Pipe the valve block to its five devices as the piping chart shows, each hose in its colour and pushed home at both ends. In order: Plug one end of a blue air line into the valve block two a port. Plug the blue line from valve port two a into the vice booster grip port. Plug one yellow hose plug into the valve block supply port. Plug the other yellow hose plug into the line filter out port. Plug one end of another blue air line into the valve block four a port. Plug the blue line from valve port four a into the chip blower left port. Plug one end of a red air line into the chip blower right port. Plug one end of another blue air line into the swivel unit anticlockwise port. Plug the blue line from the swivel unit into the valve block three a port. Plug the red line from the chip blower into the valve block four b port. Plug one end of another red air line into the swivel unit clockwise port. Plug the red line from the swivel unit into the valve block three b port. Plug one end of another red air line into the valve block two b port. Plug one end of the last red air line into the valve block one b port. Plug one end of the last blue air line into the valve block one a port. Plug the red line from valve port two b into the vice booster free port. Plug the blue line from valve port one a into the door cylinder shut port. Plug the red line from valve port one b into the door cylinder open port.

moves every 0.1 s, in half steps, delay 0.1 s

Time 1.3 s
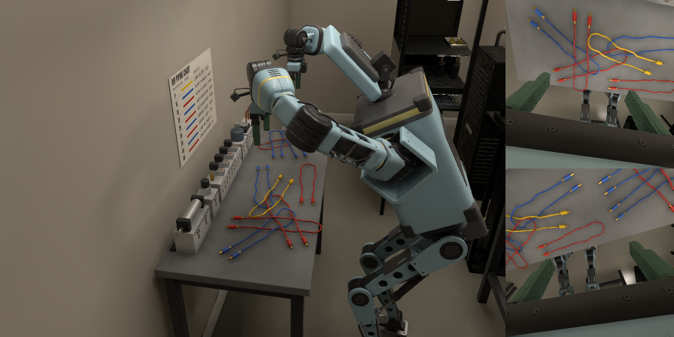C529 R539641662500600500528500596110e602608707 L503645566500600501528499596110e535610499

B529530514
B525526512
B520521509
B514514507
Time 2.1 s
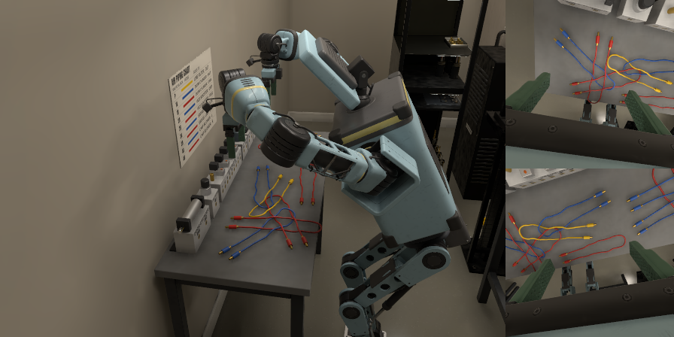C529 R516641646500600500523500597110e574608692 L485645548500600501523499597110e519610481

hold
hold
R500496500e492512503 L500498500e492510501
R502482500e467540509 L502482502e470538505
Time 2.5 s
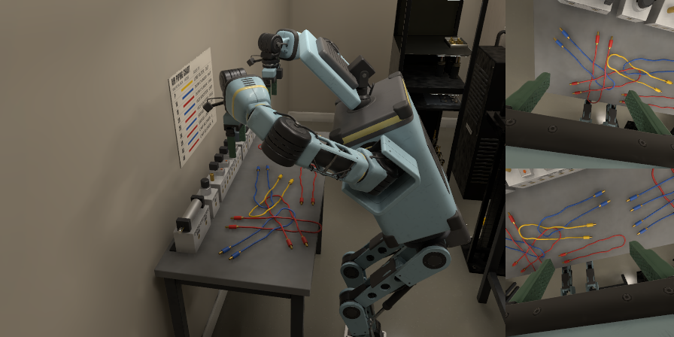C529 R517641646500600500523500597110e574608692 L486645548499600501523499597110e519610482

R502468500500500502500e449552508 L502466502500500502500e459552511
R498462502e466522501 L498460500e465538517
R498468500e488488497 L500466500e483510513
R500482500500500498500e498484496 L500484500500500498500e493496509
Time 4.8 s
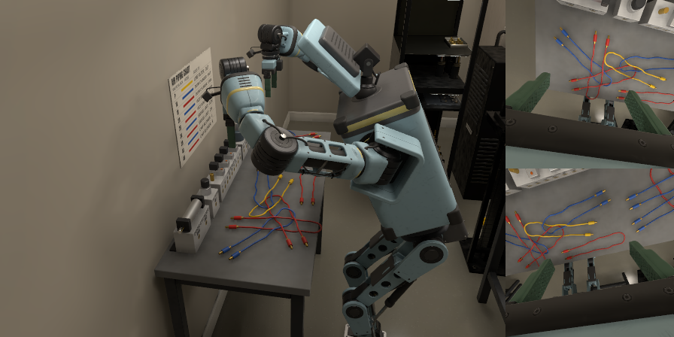C529 R516634644501600495524504597110e567613694 L486638550502600505522495598110e512617484

R496516456454520495460e518524525 L519518537539480474460e507524468
R497512453449522492460e514538525 L519512539540476470460
R499502453448524488460e514542525 L520500541542474468460
R499492453447528486464e516536523 L521490538543472465464
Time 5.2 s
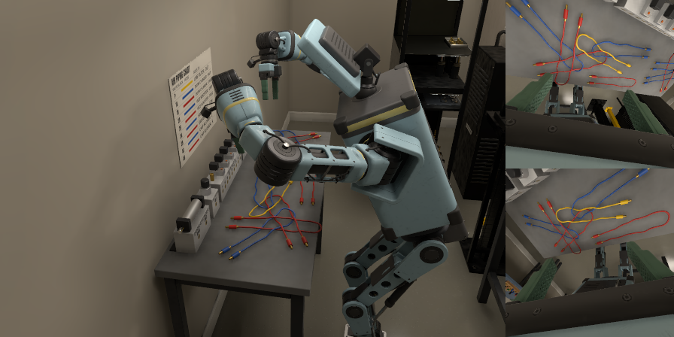C529 R516638635502592462539535585096e571618699 L490642557517592534503465594096e513622477

R497482453444530482500 L521482536543470463500
R498472457442530479500 L520474532541470457500
R496464464443532476500 L516464531542470453500
R491456471442532473500 L508456527542468451500
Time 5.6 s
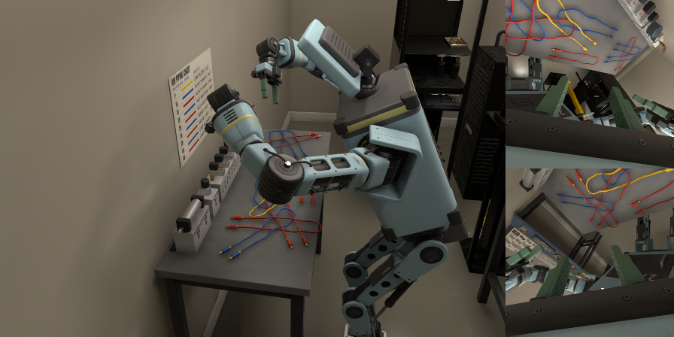C529 R515634625501569428561557555060e575626703 L494638565530570565471442576060e515631470

R490450476441532467500 L505448521539466448500e518532465
R486444485440532463500e527530518 L499442515538466442500e522526464
R483438496439532461500e526526516 L492438510539468437500
R477436505439532459500e531528517 L482434502538470436500
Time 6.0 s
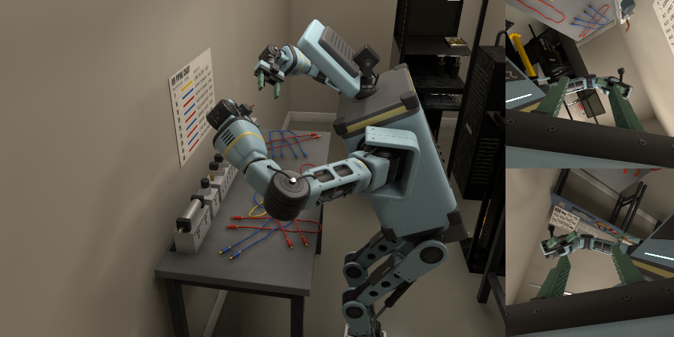C529 R513624620492534406583554513060e579633707 L495627570531535588432443546060e518638463

R471440517438530453500e526530514 L474436496537470432500
R468438528435528452500e526526512 L466436487537470430500
R463444535437528449500 L459442481534472428500
R458452547436528445500 L448448473535474424500
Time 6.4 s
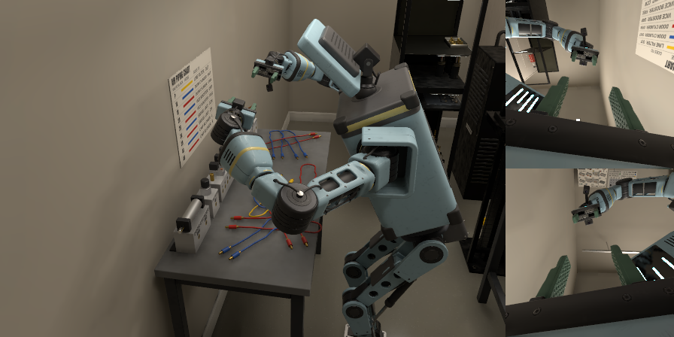C529 R507610623475494403595519474060e585639710 L490613569517496598404477516060e523644457

R456460556435526443500 L441456469535476422500
R451474563435524443500 L434470464535476420500
R449486570435522443500 L429480459535476420500
R448500574433522442500 L425496454534476418500
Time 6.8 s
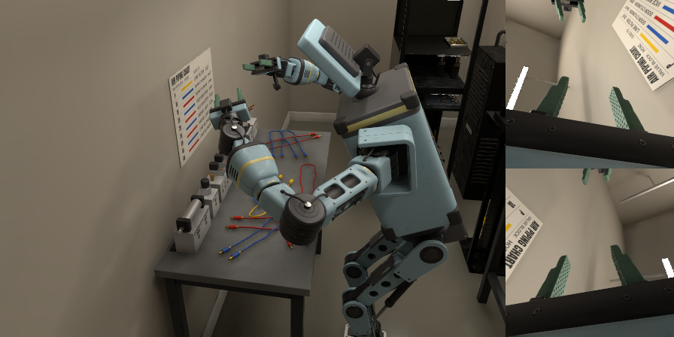C529 R497602634448468421584464460060e590644712 L478604562488469594405532499060e527648453

R448512578435522441500 L425510450535478420500
R449530582434524439500 L424526446534478418500
R452542585435524441500 L424538446534476418500
R458558584435526441500 L427552443534474418500
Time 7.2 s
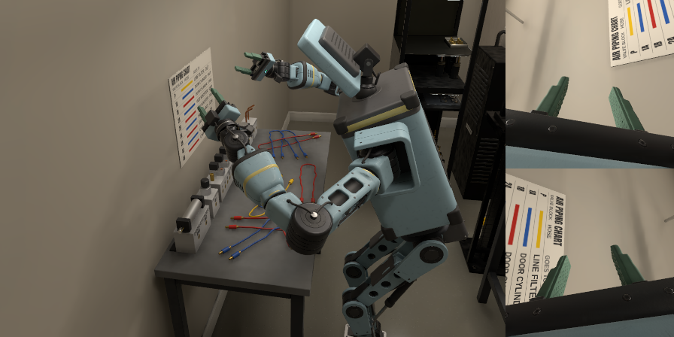C529 R486604651421465449551417479060e593651713 L462605552452464580442581501060e530653450

R464568582435528443500 L435566441533474420500
R472580581438528445500 L442578438531472423500e508520498
R480590581440530444500 L450588436531470423500
R490594578442532446500 L461596437529468423500
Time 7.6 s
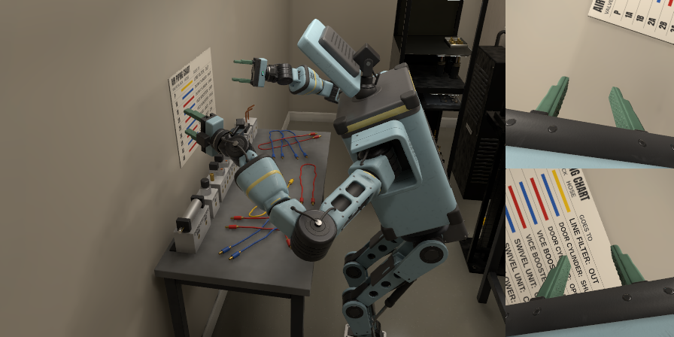C529 R478619669403486479510402518060e594660712 L447619539422485561496598519060e533657448

R500600572442534446500 L470598435528466426500
R512602567444536447500 L482600434525464430500
R521602563449538448500 L492602432523462431500
R530600557451538450500 L503600436521462433500
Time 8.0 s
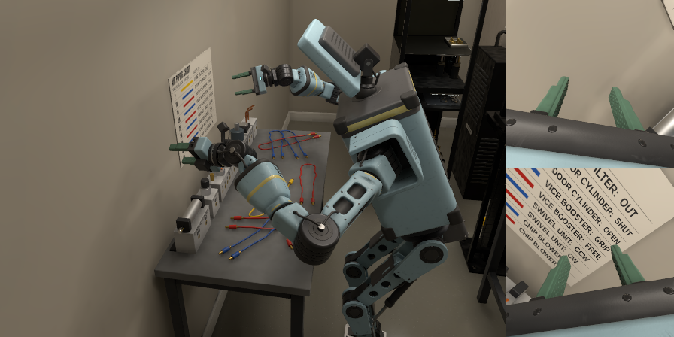C529 R479640685402522502483421559060e596662712 L441640525411521541539581544060e534659447

R539598552454538451500 L512596436519460434500
R548590546458538452500 L523590439518460436500
R552582539460538454500 L531584441515460441500
R557574532463538455500 L540576443513462443500
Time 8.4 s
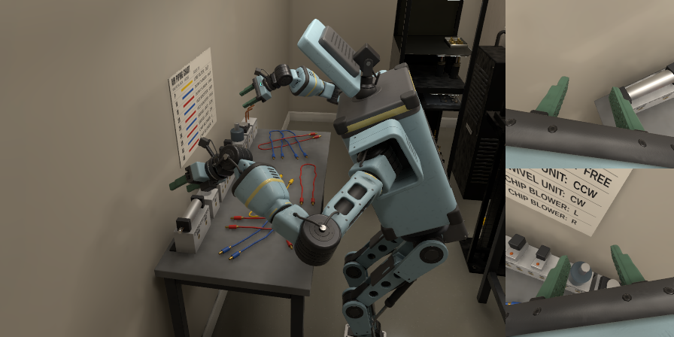C529 R487661696420558514481454587060e597662712 L443661511421558523555547569060e535659447

R562568529467538456500 L545568448512464446500e501492498
R565558524470536458500 L548558452508464449500e500490498
R564550518472534459500 L552550457507466451500
R563542514474532461500 L552540461505468454500
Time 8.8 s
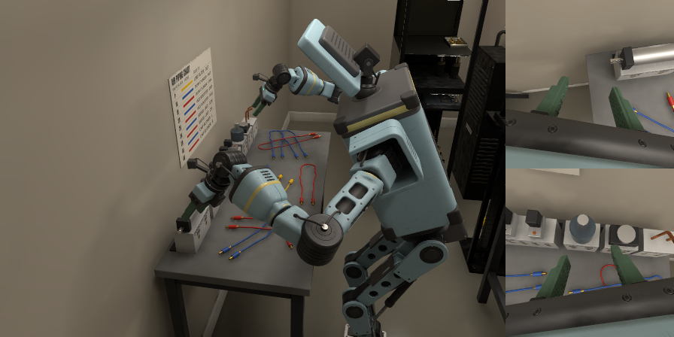C529 R500676702446583514497482598060e598661712 L452676500446583511546519587060e536658446

R561536508477528462500 L553534463504470456500
R559528507479526464500 L552528467501472459500
R554522504484524467500 L547520474500476463500
R533510502491514480500 L529510485501486477500
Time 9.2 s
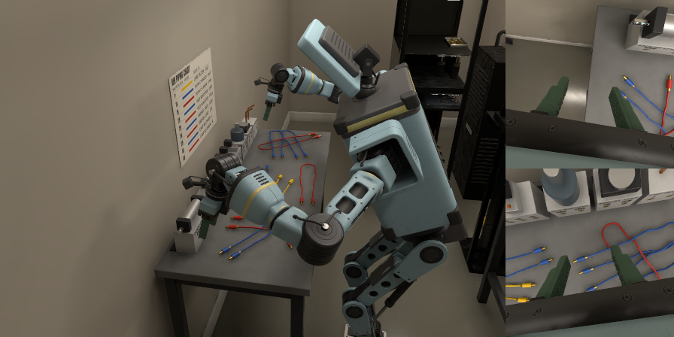C529 R513684704474596507517498599060e598661713 L464684492474596505529503596060e536657446

hold
R502500500
R500500500500500500500
hold
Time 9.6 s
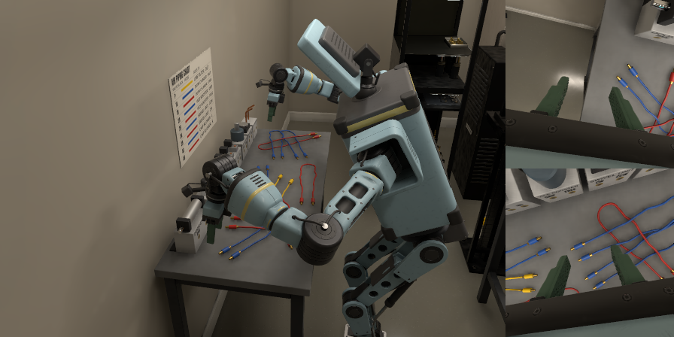C529 R518685705483599504523500597060e597661713 L467685490483598504523500597060e536657446

hold
R500500500500508502468
R500502498501518504500
R495508489501530506500
R490516476504542507500
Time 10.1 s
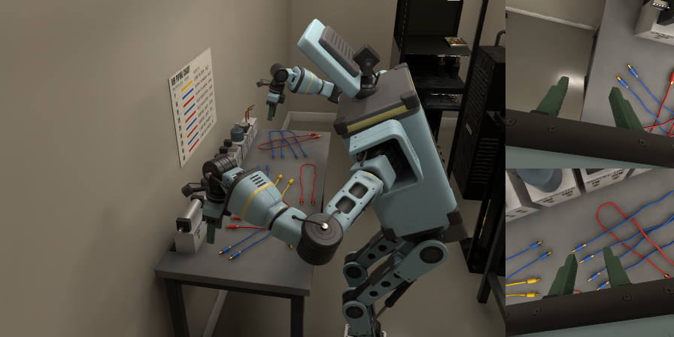C529 R518685704482598506532500595032e598661713 L467685490483598504523500597060e536657446

R481530455506552509500
R472542435506554509500e463522484
R464554416506554509500e447522476
R460558409506554509500e433520469
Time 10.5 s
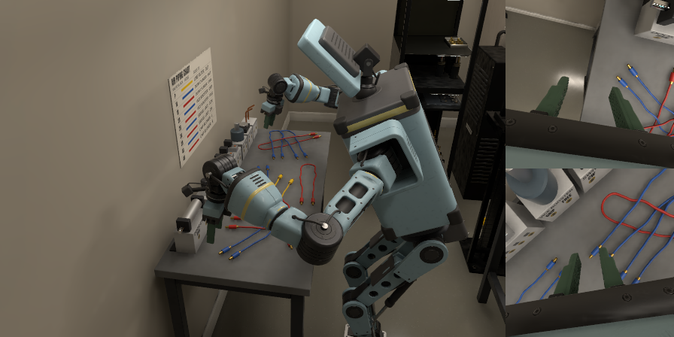C529 R513693693481597518564499576028e593665710 L467685490483598504523500597060e536657446

R461562402508554506500e421516461
R461562404508552506500e416504456
R465560414508554506500e417496452
R470560427510556506500e420494447
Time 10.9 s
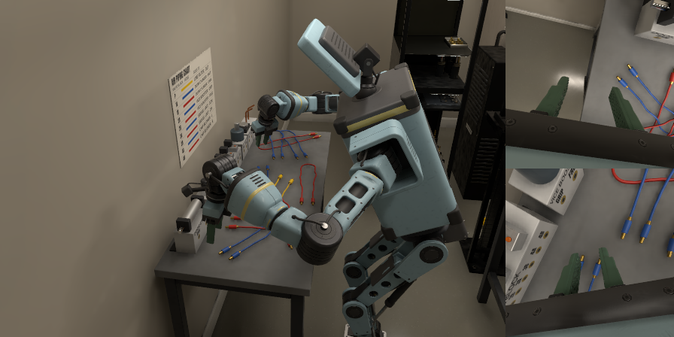C529 R505706673485594530589499546028e576668702 L467685490483598504523500597060e536657446

R479556445509554504500e433492450
R488548466509548502500e447490459
R494534485507536503500e467488475
R499520496504522501500e480488486
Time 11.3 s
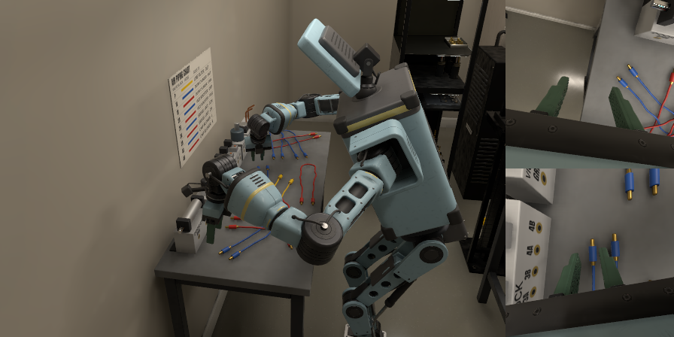C529 R501717663497591541600499509028e561666692 L467685490483599504523500597060e536657446

R500508500500510500500e493490496
R500504500500504500500
hold
hold
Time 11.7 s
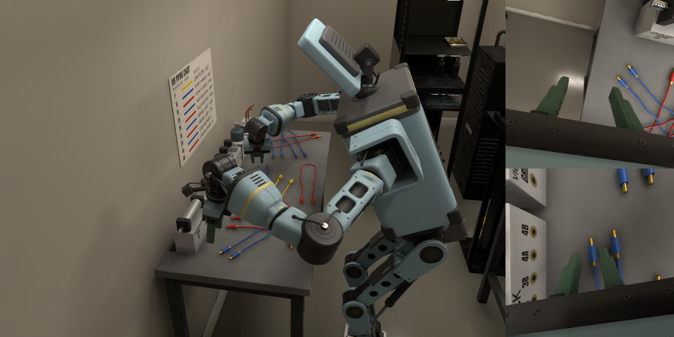C529 R500719662500591542600499502028e559665690 L467685490483598504523500597060e536657446

hold
hold
hold
R502500501
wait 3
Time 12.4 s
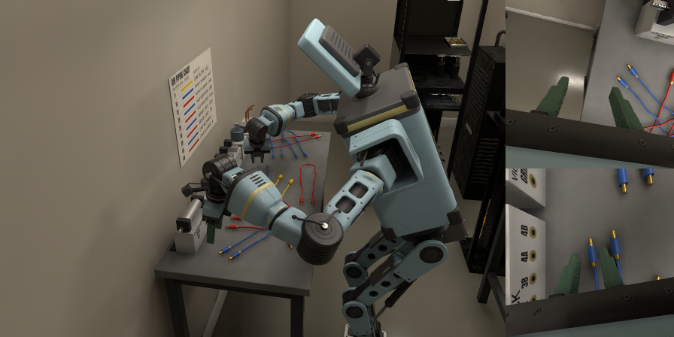C529 R501719663500591542600499502028e559665690 L467685490483598504523500597060e536657446

R500512500500504500500
R502526500498508500500
R502540500498508500500
R500544502500508500500
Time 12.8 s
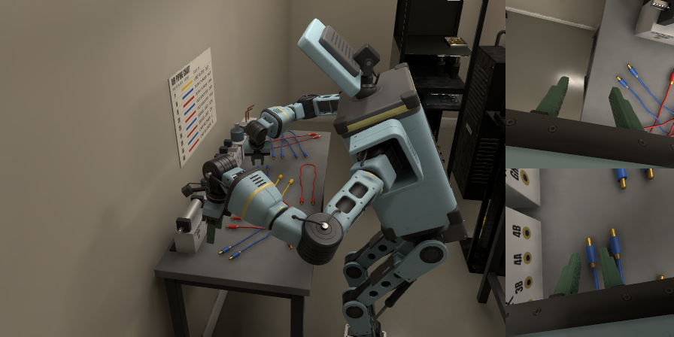C529 R501723663501591542600499498028e559666689 L467685490483598504523500597060e536657446

R502540500
R500526500
R500512500
R500504500
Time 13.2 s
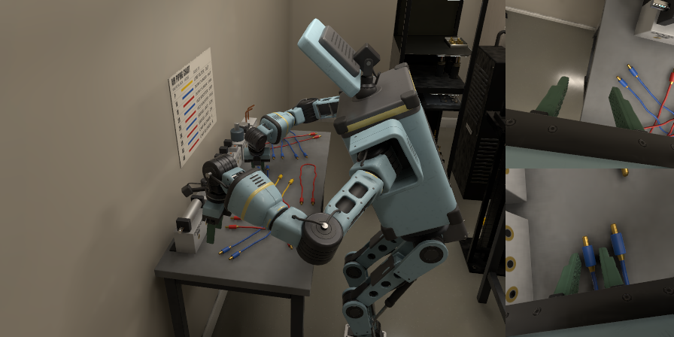C529 R501729663503591542600499495028e559670688 L467685490483598504523500597060e536657446

hold
R500504500500500500472
hold
hold
hold
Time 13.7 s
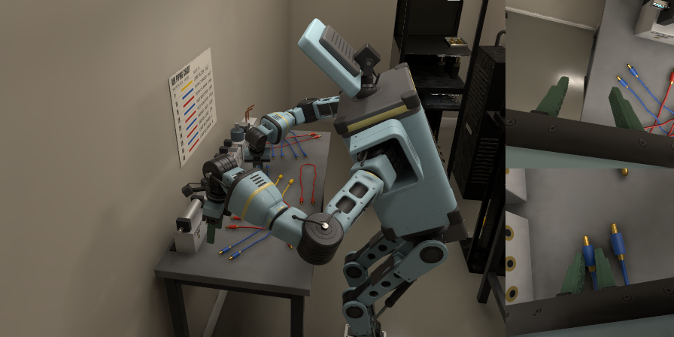C529 R501729663503591542600499495014e559670688 L467685490483598504523500597060e536657446

hold
hold
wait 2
R500496500498496500500
R500484500498492500500
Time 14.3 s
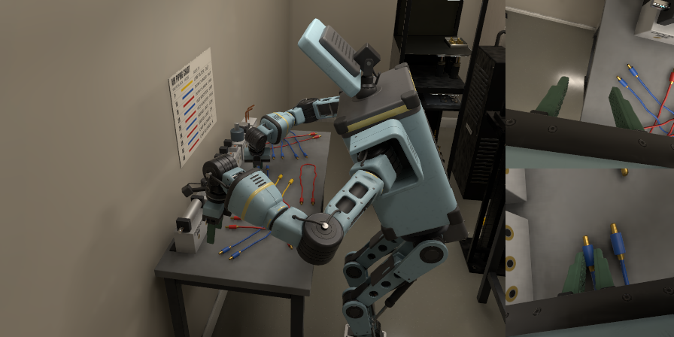C529 R501729663503591542600499495014e559670688 L467685490483598504523500597060e536657446

R498462500500486500500e501476514
R498446500500478500500e502466518
R499436494500470500500e504464518
R494434485500464500500
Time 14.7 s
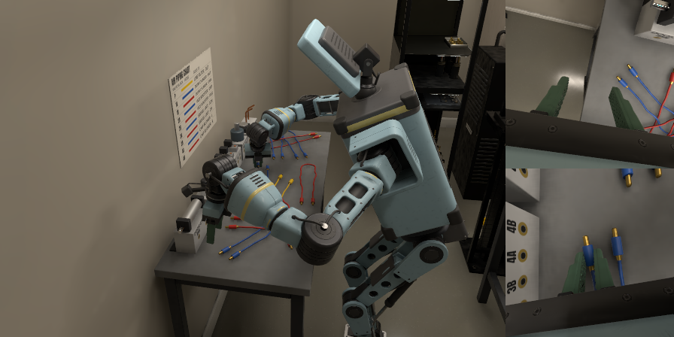C529 R501723663498591542600500506014e560666691 L467685490483598504523500597060e536657446

R486444468502456500500
R477458448502450500500
R470474425500442500500
R464484410500438500500e468486470
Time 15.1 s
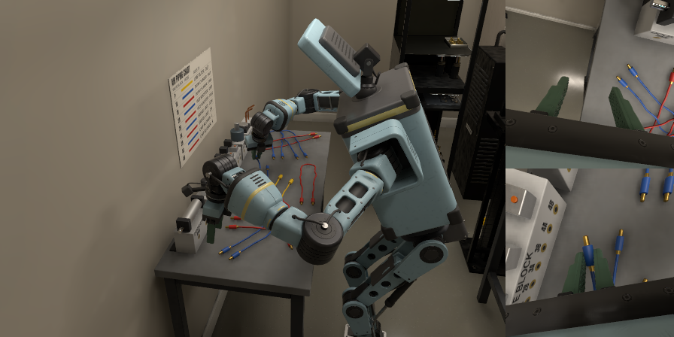C529 R498711656485591539593500537014e559660691 L467685490483598504523500597060e536657446

R461490404500436500500e465486465
R462492406500436500500e469490466
R465504422500440500500e478498474
R467514440498446500500e488502484
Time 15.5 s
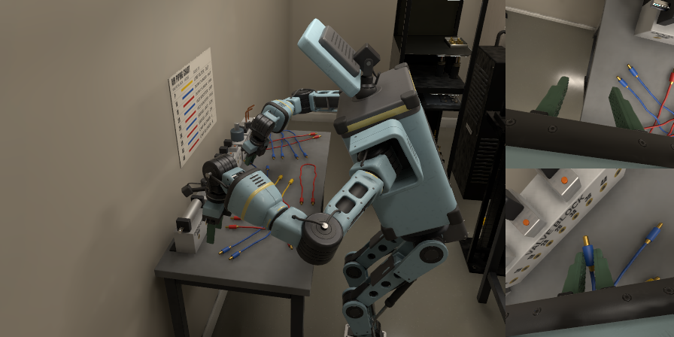C529 R490708636469591528566499575014e552658684 L467685490483598504523500597060e536657446

R473530465498456500500
R478542485499462502500
R483548498500468500500
R484542502500476500500
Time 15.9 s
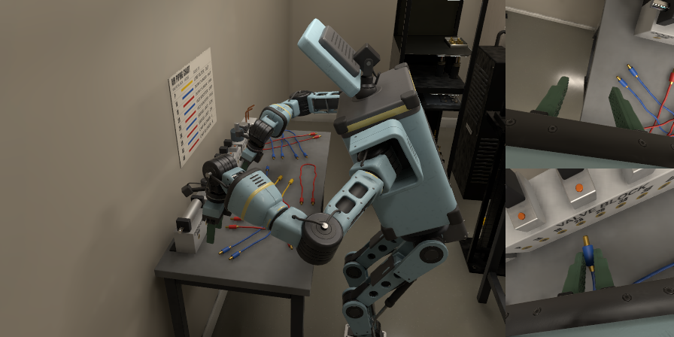C529 R484714628461591515536500593014e551660682 L467685490483598504523500597060e536657446

R490530502500484500500
R494520501500490500500
R498508500498494500500
hold
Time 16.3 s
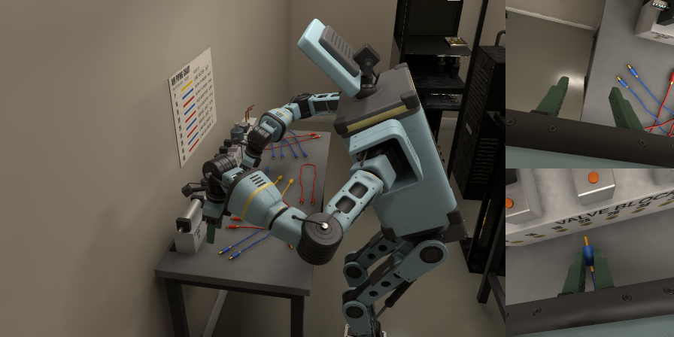C529 R482721628459591510523500597014e552663683 L467685490483598504523500597060e536657446

R500500500500500500500
R500500500
hold
hold
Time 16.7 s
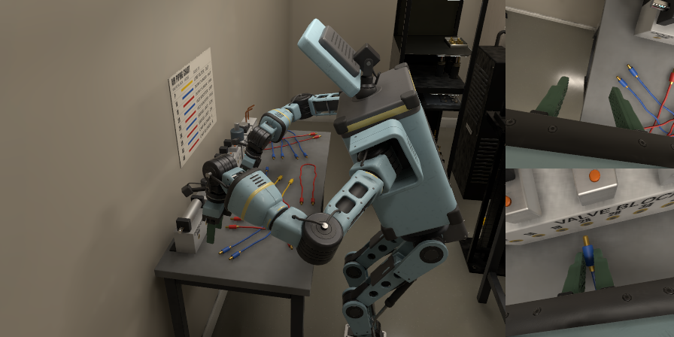C529 R482721628459591509521500598014e552663683 L467685490483598504523500597060e536657446

hold
hold
hold
hold
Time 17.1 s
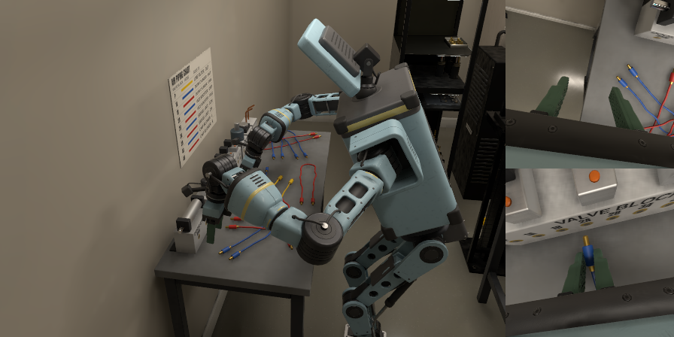C529 R482721628459591509522500598014e552663683 L467685490483598504523500597060e536657446

hold
hold
hold
hold
hold
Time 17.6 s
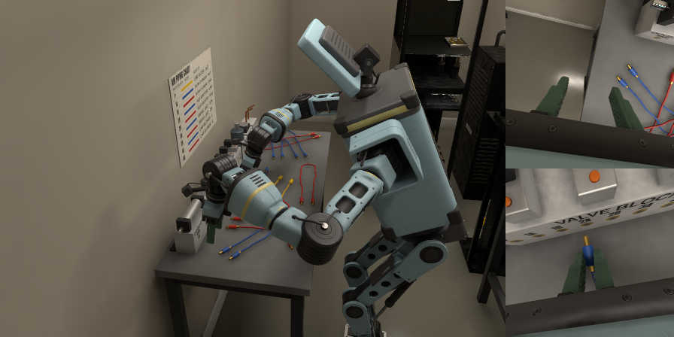C529 R482721628459591509522500598014e552663683 L467685490483598504523500597060e536657446

hold
R495500505
R492500508
R490500509
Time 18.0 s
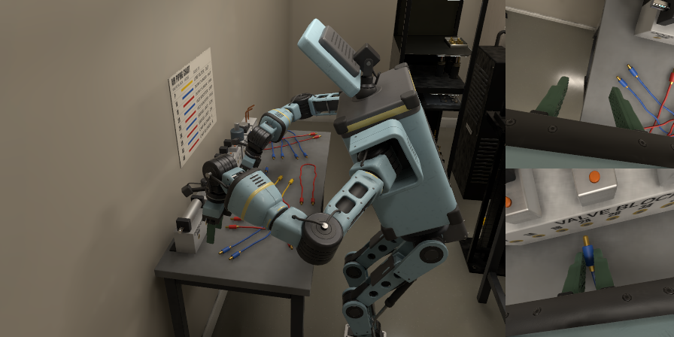C529 R481721628459591509522500598014e552663683 L467685490483598504523500597060e536657446

R491500506
R491498504
R490498502
R488500503
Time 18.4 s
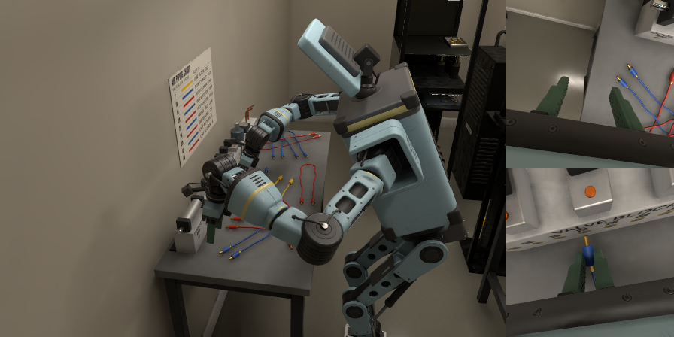C529 R479721630459591509522500598014e552663683 L467685490483598504523500597060e536657446

R484500504500500502500
R479500505
R473498506501500504500e492492494
R469498507501500506500
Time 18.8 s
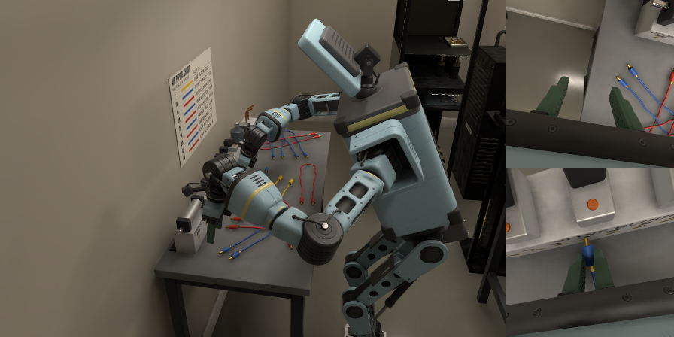C529 R477721631459591509522500598014e551663682 L468685490483598504523500597060e536657446

R467498508500500508500
hold
hold
R477498506
